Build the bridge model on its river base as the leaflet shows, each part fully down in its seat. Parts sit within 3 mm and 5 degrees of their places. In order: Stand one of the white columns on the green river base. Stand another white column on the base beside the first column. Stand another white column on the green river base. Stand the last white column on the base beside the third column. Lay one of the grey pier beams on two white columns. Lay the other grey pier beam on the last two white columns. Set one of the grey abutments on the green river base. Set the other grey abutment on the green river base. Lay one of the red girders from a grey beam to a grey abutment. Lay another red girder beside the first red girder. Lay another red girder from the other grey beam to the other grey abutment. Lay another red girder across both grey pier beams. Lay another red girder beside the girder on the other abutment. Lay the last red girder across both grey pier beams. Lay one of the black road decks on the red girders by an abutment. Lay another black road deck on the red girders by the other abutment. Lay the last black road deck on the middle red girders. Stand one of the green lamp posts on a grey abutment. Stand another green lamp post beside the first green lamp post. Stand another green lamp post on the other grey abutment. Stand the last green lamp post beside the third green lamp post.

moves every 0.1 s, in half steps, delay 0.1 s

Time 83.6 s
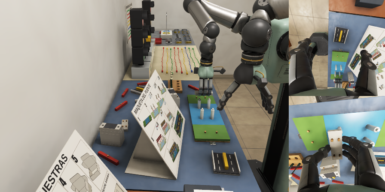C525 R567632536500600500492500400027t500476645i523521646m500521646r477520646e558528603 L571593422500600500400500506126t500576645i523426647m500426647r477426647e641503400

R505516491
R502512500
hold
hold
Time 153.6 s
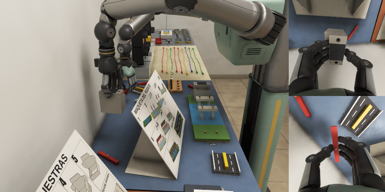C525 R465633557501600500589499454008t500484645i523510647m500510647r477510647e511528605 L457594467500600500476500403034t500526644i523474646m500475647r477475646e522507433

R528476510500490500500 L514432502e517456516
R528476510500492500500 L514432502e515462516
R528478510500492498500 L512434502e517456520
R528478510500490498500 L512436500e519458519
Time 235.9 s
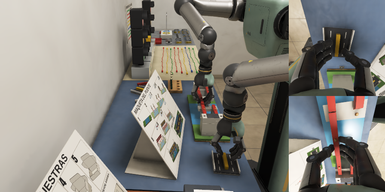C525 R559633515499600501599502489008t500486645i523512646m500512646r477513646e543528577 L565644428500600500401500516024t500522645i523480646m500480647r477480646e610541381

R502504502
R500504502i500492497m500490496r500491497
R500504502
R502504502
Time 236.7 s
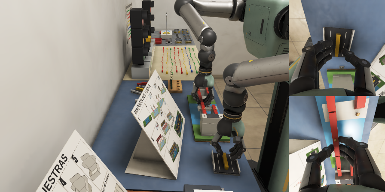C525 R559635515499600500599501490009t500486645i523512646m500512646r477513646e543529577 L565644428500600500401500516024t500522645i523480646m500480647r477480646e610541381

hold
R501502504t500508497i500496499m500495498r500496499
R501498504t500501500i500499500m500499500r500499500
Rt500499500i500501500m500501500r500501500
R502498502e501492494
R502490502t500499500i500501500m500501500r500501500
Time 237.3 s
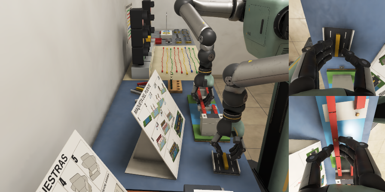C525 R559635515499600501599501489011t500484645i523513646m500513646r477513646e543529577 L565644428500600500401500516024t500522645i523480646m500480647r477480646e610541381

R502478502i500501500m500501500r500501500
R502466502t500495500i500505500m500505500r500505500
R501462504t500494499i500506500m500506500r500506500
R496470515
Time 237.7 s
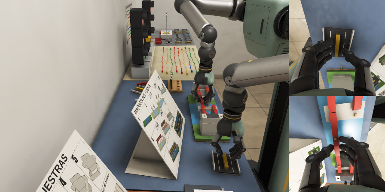C525 R559629515498600501599502489016t500482645i523515646m500516646r477516646e544523578 L565644428500600500401500516024t500522645i523480646m500480647r477480646e610541381

R488478528500502500500t500497500i500504500
R478476544500504498500
R472470557500504498500m500501500
R469470563500504498500
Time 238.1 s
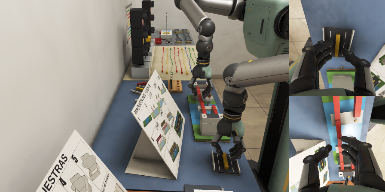C525 R555624522499600501599501487024t500478645i523520646m500520646r477520646e544520589 L565644428500600500401500516024t500522645i523480646m500480647r477480646e610541381

R467472564500506498500
R470482565500510498500
R468490566500514500500e518490564
R466496566500518500500e519494558
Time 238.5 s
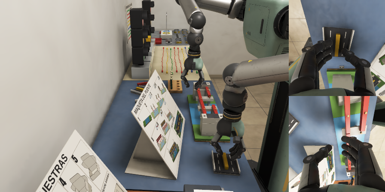C525 R549619535500600500599500483025t500478645i523520646m500520646r477520646e547517601 L565644428500600500401500516024t500522645i523480646m500480647r477480646e610541381

R464500566500518500500
R462502569500518500500
R464502568500518500500
R466502568500518502500
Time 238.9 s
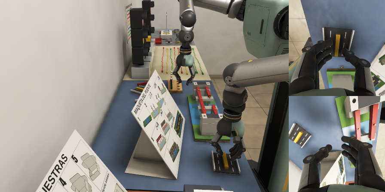C525 R541619549501600500595499470025t500478645i523520646m500520646r477520646e551517615 L565644428500600500401500516024t500522645i523480646m500480647r477480646e611541381

R466502566502518502500
R466502566502518500500
R465502564500518500500e522500537
R464502566500518500500
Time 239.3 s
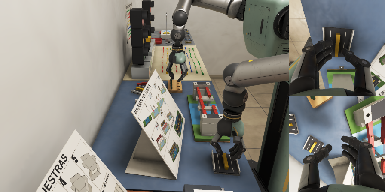C525 R532620565501600500589499455025t500478645i523520646m500520646r477520646e558519628 L565644428500600500401500516024t500522645i523480646m500480647r477480646e611541381

R464500568500518500500
R466502568500518500500
R466502566500518502500
R466502566500518502500
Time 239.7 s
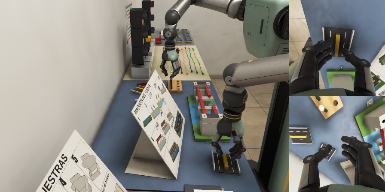C525 R524620578501600500583499445025t500478645i523520646m500520646r477520646e561520634 L565644428500600500401500516024t500522645i523480646m500480647r477480646e611541381

R466502566500518500500
R466502568500518500500e512502514
R466504568500518502500 Le494494501
R463508564500520502500
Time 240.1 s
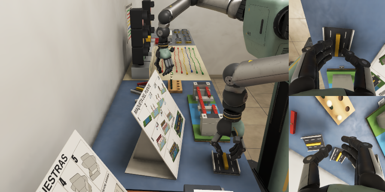C525 R515621594501600500574499432025t500478645i523520646m500520646r477520646e566521640 L565644428500600500401500516024t500522645i523480646m500480647r477480646e611541381

R461514563500522500500
R463520562502522500500
R463520560502522502500
R463518560500522502500
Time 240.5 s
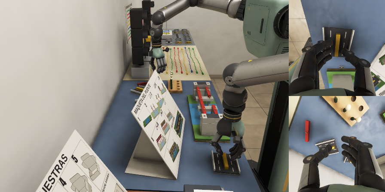C525 R507624606501600500563499423025t500478645i523520646m500520646r477520646e566523641 L565644428500600500401500516024t500522645i523480646m500480647r477480646e610540381

R463518560500522500500
R463518560500520502500
R463518560500520502500
R463516560500522500500
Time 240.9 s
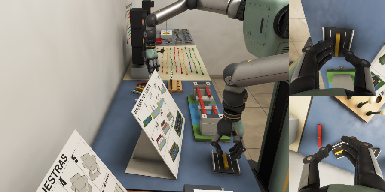C525 R499629620501600500550499413025t500478645i523520646m500520646r477520646e564527639 L565644428500600500401500516024t500522645i523480646m500480647r477480646e610540381

R464520556502522500500
R473536545502518502500
R481550533500514502500
R489562522500510502500
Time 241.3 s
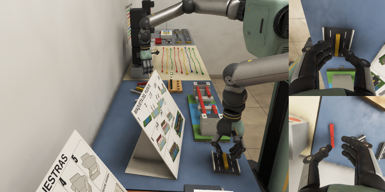C525 R491635632501600500536499407025t500478645i523520646m500520646r477520646e559533634 L565644428500600500401500516024t500522645i523480646m500480647r477480646e610540381

R494566511500508502500
R499562506
R500550502
R502538500
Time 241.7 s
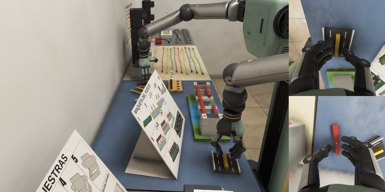C525 R489649635501600499530499404025t500478645i523520646m500520646r477520646e556543629 L565644428500600500401500516024t500522645i523480646m500480647r477480646e610540381

R504524499
R502510500
R502502500
hold
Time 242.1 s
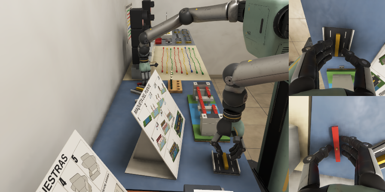C525 R489655635500600500530499405025t500478645i523520646m500520646r477520646e555547627 L565644428500600500401500516024t500522645i523480646m500480647r477480646e610540381

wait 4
R504498499
hold
hold
hold
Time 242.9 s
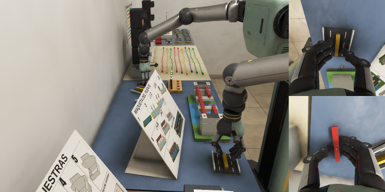C525 R489655635500600500530500405025t500478645i523520646m500520646r477520646e555547628 L565644428500600500401500516024t500522645i523480646m500480647r477480646e610540381

Rt500504500i500497500m500497500r500497500
Rt500505500i500496500m500495500r500495500
Rt500505500i500496500
Rt500505500i500496500m500495500r500495500
Rt500505500i500496500m500495500r500495500
Rt500505500i500496500m500495500r500495500
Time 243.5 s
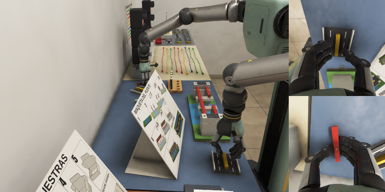C525 R489655635500600500530500405016t500482645i523517646m500516646r477516646e555547628 L565644428500600500401500516024t500522645i523480646m500480647r477480646e610540381

Rt500505500i500496500m500495500r500495500
Rt500500499i500496500m500500499r500499500
Rt500505498i500499499m500498499r500498499
Rt500511495i500496498m500495498r500495498
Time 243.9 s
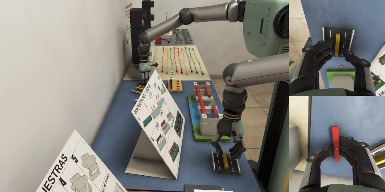C525 R489655635500600500530500405011t500484646i523514647m500513647r477512647e555547628 L565644428500600500401500516024t500522645i523480646m500480647r477480646e610540381

Rt500518492i500494497m500491497r500492496
Rt500518492i500492497r500491496
hold
Rt500516493m500491497
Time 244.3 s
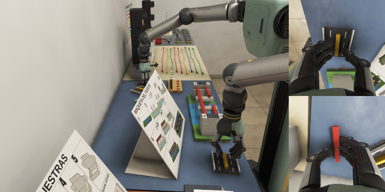C525 R489655635500600500530500405009t500486644i523513646m500513646r477512646e555547628 L565644428500600500401500516024t500522645i523480646m500480647r477480646e610540381

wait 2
R502494500
R502488500
R502480502
R502476502
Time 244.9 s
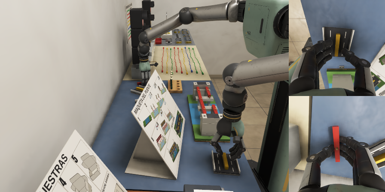C525 R489653635500600500530500405009t500486645i523513646m500513647r477512646e556546628 L565644428500600500401500516024t500522645i523480646m500480647r477480646e610540381

R502468500
R502460498
R505460495500498500500
R510460488500496500500
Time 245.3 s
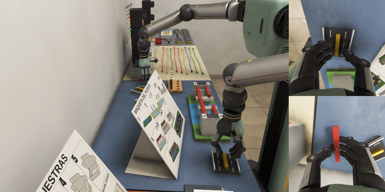C525 R488646635500600500530500405009t500486645i523513646m500513647r477512646e556542630 L565644428500600500401500516024t500522645i523480646m500480647r477480646e610540381

R515452479500494498500
R520440473500492498500
R523442466500490500500
R528450461500486500500
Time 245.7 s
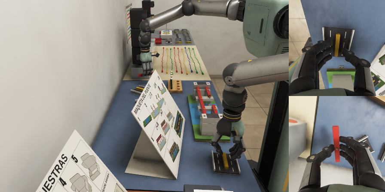C525 R492635630500600500535500406009t500486645i523513646m500513647r477512646e559535635 L565644428500600500401500516024t500522645i523480646m500480647r477480646e610540381

R535462452500482498500
R540472445500480500500
R544478443500478500500
R543478441500478498500
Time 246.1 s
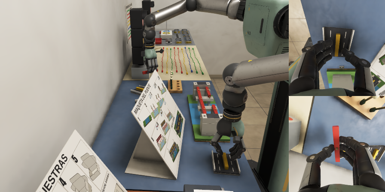C525 R499628619500600500548500412009t500486644i523513646m500513647r477512646e564529640 L565644428500600500401500516024t500522645i523480646m500480647r477480646e610540381

R544478443500478498500
R544478443498478500500
R546480442498478500500
R546480444500478498500
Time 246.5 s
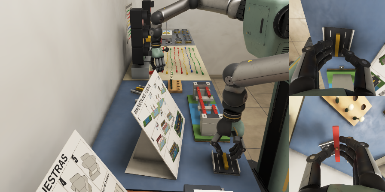C525 R509623606500600500562500422009t500486644i523513646m500513647r477512646e567526642 L565644428500600500401500516024t500522645i523480646m500480647r477480646e610540381

R544480443500478498500e497484492
R543482441500478500500e494480489
R545484440500480500500e494472485
R546488442498482498500e489474481
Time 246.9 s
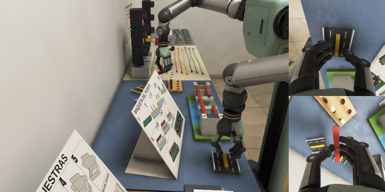C525 R518619593500600501574500433009t500486644i523513646m500513647r477512646e567523642 L565644428500600500401500516024t500522645i523480646m500480647r477480646e610541381

R548494444500482498500e487486482
R548496442500482500500e485492480
R548498444500482500500e482496478
R548496442498484498500e480494475
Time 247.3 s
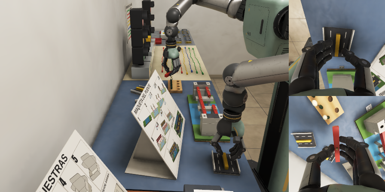C525 R528618580500600501583500444009t500486644i523513646m500513647r477512646e565519638 L565644428500600500401500516024t500522645i523480646m500480647r477480646e610541381

R548498442498484498500
R548498442500482500500
R548498442500482500500
R548496442500484500500
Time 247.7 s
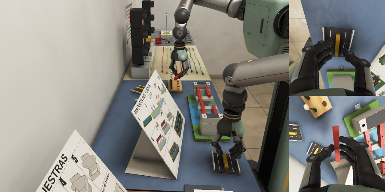C525 R540618565501600501590500457009t500486644i523513646m500513647r477512646e559518629 L565644428500600500401500516024t500522645i523480646m500480647r477480646e610540381

R546496444500484500500t500515494i500491497m500490496
R548496442498482498500
R548498442498484498500e476492447
R548496442500484500500
